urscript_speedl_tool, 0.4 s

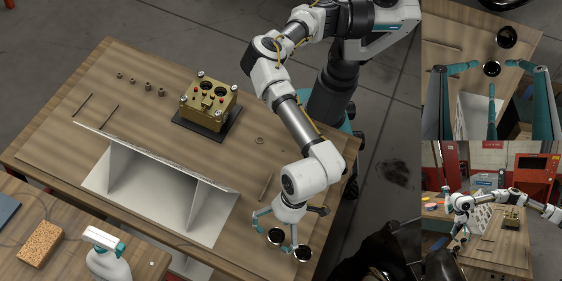R 253 1170 505, 0 100 0, -65 0 -76, 72, tips 0 -42 200, 37 21 200, -36 21 199. Base. Camera 1250, 5 83 56, 100 -7 0

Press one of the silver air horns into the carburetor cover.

speedl(in_tool([0.001, 0.002, 0.048, 0.00, 0.00, 0.00]), a=5)
rq_move(166)
set_thumb([0.000, 0.011, 0.000])
set_index([-0.014, -0.009, 0.000])
set_middle([0.009, -0.007, 0.000])
set_base([0.000, 0.000, 0.000])
